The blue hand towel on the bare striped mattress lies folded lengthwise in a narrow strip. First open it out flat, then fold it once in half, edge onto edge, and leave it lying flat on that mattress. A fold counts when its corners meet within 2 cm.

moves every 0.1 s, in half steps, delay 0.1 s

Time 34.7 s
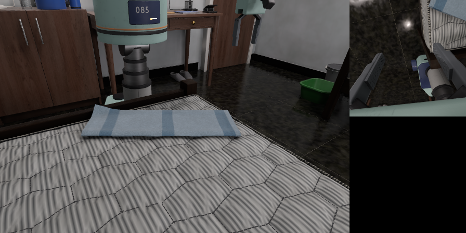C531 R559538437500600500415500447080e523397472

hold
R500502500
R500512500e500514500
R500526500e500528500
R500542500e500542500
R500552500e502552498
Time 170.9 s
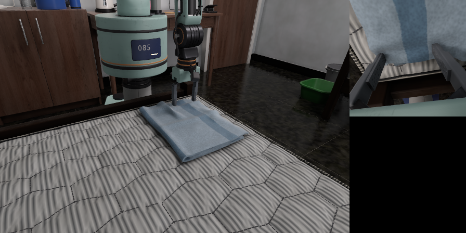C531 R510591431499600499415498447077e501438449

R489496494500500500497
R491484496
R491470496500500500490
R483466487
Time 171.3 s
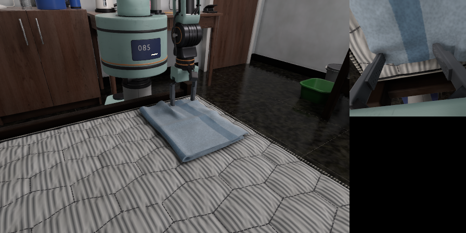C531 R509589430499600499415498447076e499436449

R469472478502500500492
R447486465
R435498457500500500494
R435508457
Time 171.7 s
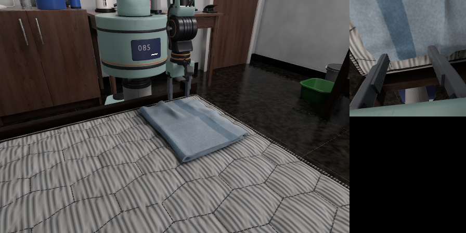C531 R502585425499600499415499447057e490433446

R447512463
R464520475
R481528488
R493532495
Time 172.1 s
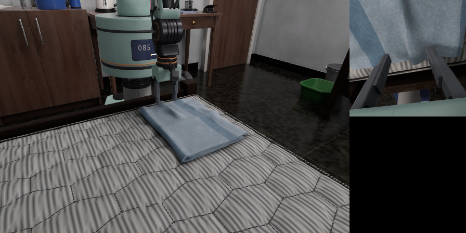C531 R493588419499600499415499447055e484437441

R498530498500500500505
R498520498
hold
hold
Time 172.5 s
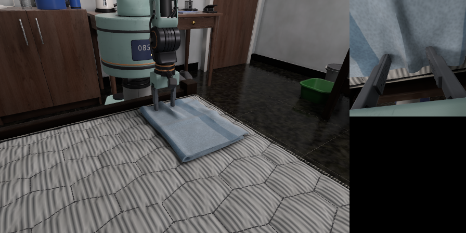C531 R493592419499600499415499447057e484440440

R500506500500500500507
R498504500
R498504498500500500509
R496502499
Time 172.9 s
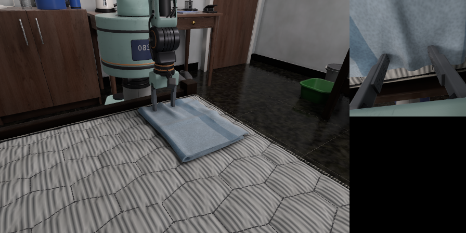C531 R492592418499600499415499447065e483439440

R496504499500500500508
R495502497
R496504499500500500509
R493502497
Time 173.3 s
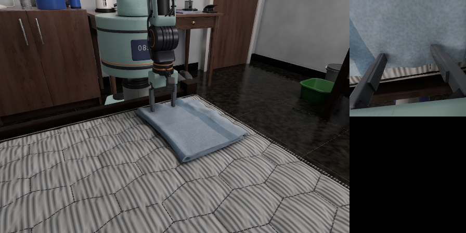C531 R491591418500600499415499447074e482439440

R494504499
R493502497
R493502497
hold
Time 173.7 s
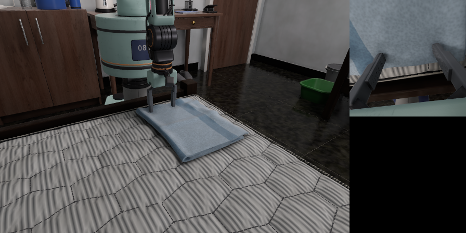C531 R491590417500600499416500446078e481439439

hold
hold
R497486497
R503468493498500502497
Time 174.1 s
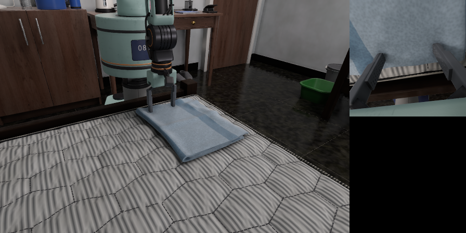C531 R491590417500600499416500446079e481438439

R523462483
R551468470500500500494
R578480454
R594488444500500500494
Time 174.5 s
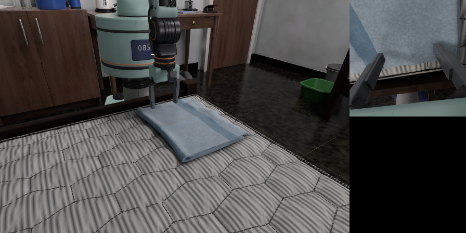C531 R496585413499600499416499447074e484435442

R605494440500500500500
R607494439500500500496
R607494437
R607494437500500498497
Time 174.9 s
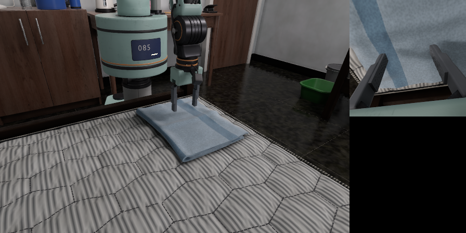C531 R515583402499600499416499446067e493442443

R609494437
R607494437500500498497
R605494440
R598494443
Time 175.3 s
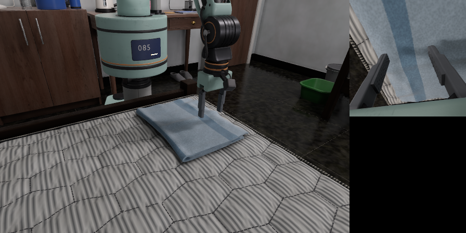C531 R534582391500600500415500447061e501453443

R578496456500500498500
R556496467
R531498481
hold
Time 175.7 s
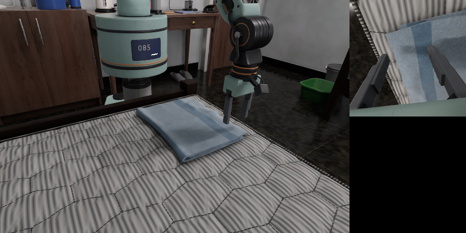C531 R548581383500600500415500447061e505462443

hold
hold
R500498500500500500500
hold
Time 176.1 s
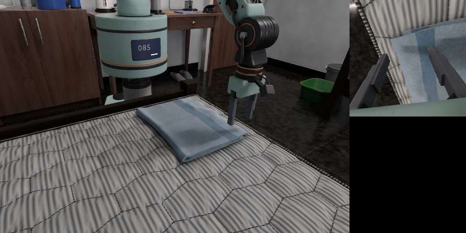C531 R549582382501600500416500447061e505463443

R500500502500504500497
R498502502500512500500
R499504504500524500496
R501504506500534500500
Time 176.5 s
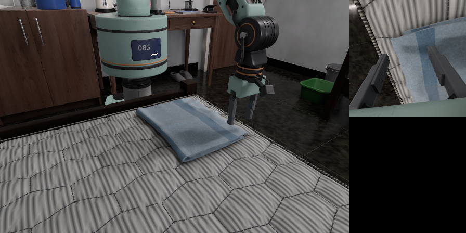C531 R549582383501600500413500450061e506463443

R502504508500540500500
R502504508500544500500
R502504508500544500497
R502506508500544500500
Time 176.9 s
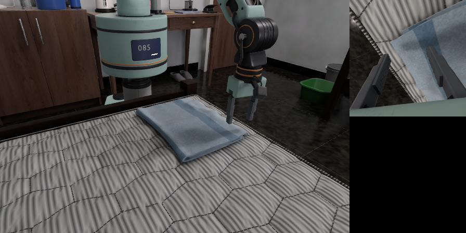C531 R549583384501600500403501474055e508463445

R502506508500544500500
R502506508500546500500
R502506508500546500496
R500506508500546500500
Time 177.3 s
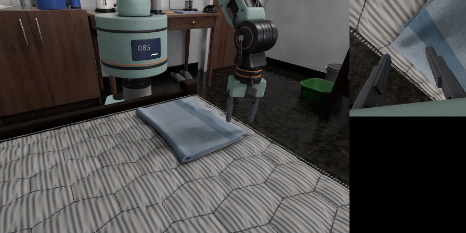C531 R550584385500600500400500502051e511463446

R502506508500544500500
R502506508500544500500
R501506506500546500496
R500506508500546500500
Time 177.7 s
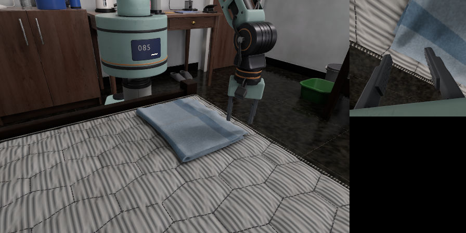C531 R550585386500600500405500531047e513463448

R502506508500544500500
R502506508500542500500
R499508506500542500500
R500510508500544500500
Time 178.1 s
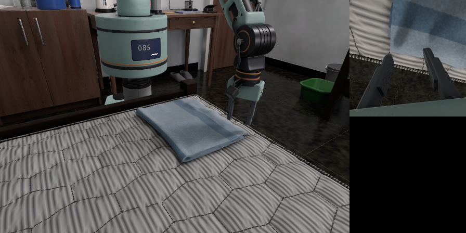C531 R550587388500600500417501556046e515464450

R499512506500544500500
R501514504500542500500
R500516502500534500500
R500520502500522500500
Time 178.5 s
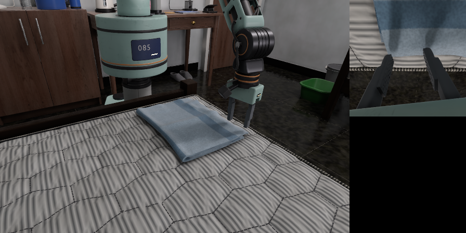C531 R550589389500600500435500576046e518466451

R500524502
R500528502
R500524500500500500492
R498516502
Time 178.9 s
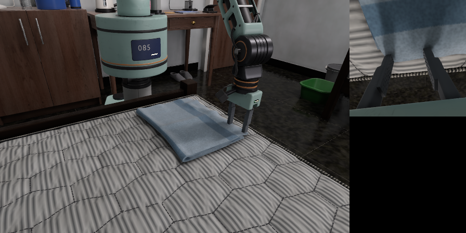C531 R550593389500600500441500581046e518470451

R497514505500500500490
R497516505
R497514505498500500490
R497514505498500500490
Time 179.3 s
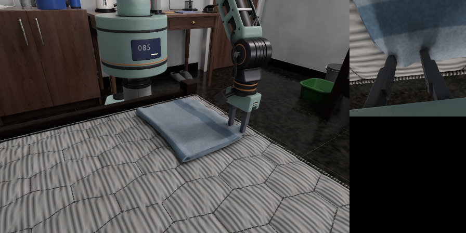C531 R550594389500600500441500581031e518471451

R497512505500500500490
hold
R497510503500500498493
R497512503
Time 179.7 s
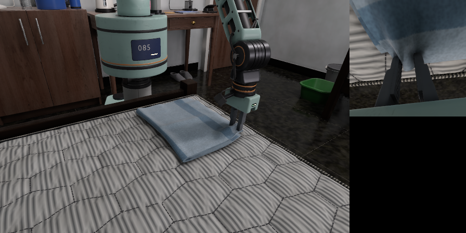C531 R549596390499600500441500581014e519471451

R497510505500500500493
R495514505500498500493
R497512505500498500494
R497512505500500500495
